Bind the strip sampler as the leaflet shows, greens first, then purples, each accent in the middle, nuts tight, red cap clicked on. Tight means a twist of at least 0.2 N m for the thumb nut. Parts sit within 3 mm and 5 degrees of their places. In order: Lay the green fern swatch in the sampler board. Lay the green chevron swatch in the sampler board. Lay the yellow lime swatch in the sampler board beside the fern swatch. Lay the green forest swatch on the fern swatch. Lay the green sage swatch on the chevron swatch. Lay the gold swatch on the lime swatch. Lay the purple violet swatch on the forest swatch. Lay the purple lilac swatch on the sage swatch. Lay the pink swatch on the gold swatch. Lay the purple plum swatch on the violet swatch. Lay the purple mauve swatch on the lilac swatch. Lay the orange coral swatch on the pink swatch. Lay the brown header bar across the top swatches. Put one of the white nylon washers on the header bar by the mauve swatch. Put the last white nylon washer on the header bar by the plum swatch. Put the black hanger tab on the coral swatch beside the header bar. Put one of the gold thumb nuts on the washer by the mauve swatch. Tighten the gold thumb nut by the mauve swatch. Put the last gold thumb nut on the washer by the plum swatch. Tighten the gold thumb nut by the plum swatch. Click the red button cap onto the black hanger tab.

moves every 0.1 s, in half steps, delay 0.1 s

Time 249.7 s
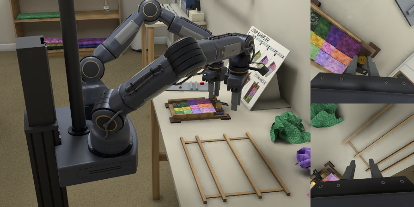C526 R570658563500600500458500409037e519589504 L564685644500600500589500545025e494592657

L498498502500612500500
L498498502500610500500
L498498500500610500500
L498498500500610498500
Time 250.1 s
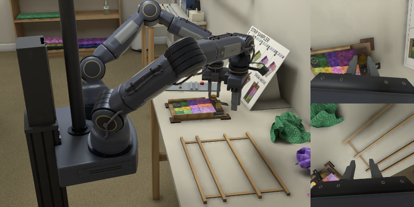C526 R570658563500600500458500409037e519589504 L564684645500600500591500460024e494595663

L498498498500610500504
L496498498500602500500
L496498500500568500500
hold
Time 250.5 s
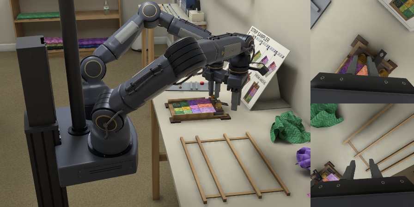C526 R570658563500600500458500409037e519589504 L564684644500600500555500416024e493598666

L498498500
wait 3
L498498500500500500515
L498498500500500500509
hold
hold
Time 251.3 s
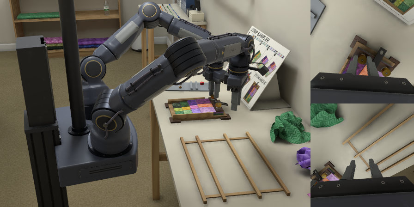C526 R570658563500600500458500409037e519589504 L564684644500600500553500415030e494598666

hold
hold
L498500500500478500500
L498500500498436500500
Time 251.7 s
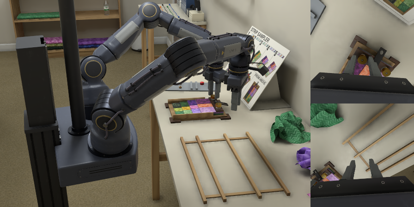C526 R570658563500600500458500409037e519589504 L564684644500600500554500416033e494598666

L498498500500402500500
L498498500500390500500
L498498498500388500500
L496498500500388500500
